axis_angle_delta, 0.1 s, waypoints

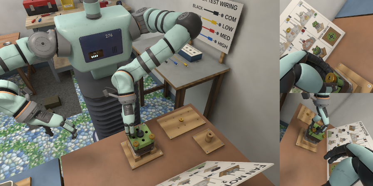R 423 -252 213, 0 0 -100, 51 86 0, 65, tips 12 1 104, 20 78 105, 5 79 105. L 443 -34 122, 0 0 -100, -97 24 0, 14, tips 12 -25 105, 20 -53 105, 5 -50 104. Base. Camera 833 -146 664, -69 30 -66, 43 90 -5

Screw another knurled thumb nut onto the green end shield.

right position: 0.0 -0.2 -0.1; rotation: -0.04 -0.58 -0.81 0.4; gripper: 6.6; thumb: 0.0 0.0 0.0; index: 0.0 0.1 0.0; middle: 0.0 0.0 0.0
left position: 0.1 -0.1 -0.1; rotation: 0.00 0.00 -1.00 38.0; gripper: 0.0; thumb: 0.2 -1.2 -0.3; index: -0.1 0.3 0.0; middle: 0.0 0.3 -0.1
base: 0.0 0.0 0.0
